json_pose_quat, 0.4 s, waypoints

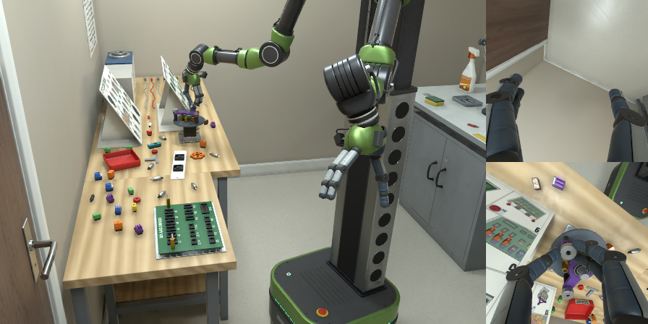R 397 -635 954, -2 6 -100, -35 93 7, 17, tips 0 -17 145, 12 17 147, -12 17 146. L 532 685 1181, 33 34 -88, -94 6 -33, 126, tips 0 75 145, 12 -74 147, -12 -74 147. Base. Camera 1099 1331 1654, -39 -81 -43, -90 43 1
{"right": {"position": [0.397, -0.635, 0.954], "rotation": [0.007, 0.179, -0.983, -0.032], "gripper": 0.017, "thumb": [0.000, -0.017, 0.145], "index": [0.012, 0.017, 0.147], "middle": [-0.012, 0.017, 0.146]}, "left": {"position": [0.532, 0.685, 1.181], "rotation": [0.247, -0.684, 0.686, 0.004], "gripper": 0.126, "thumb": [0.000, 0.075, 0.145], "index": [0.012, -0.074, 0.147], "middle": [-0.012, -0.074, 0.147]}, "base": [0.000, 0.000, 0.000]}

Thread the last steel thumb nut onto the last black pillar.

{"right": {"position": [0.398, -0.635, 0.953], "rotation": [0.005, 0.114, -0.993, -0.032], "gripper": 0.002, "thumb": [0.000, -0.009, 0.143], "index": [0.012, 0.008, 0.145], "middle": [-0.012, 0.012, 0.145]}, "left": {"rotation": [0.247, -0.685, 0.686, 0.004]}}
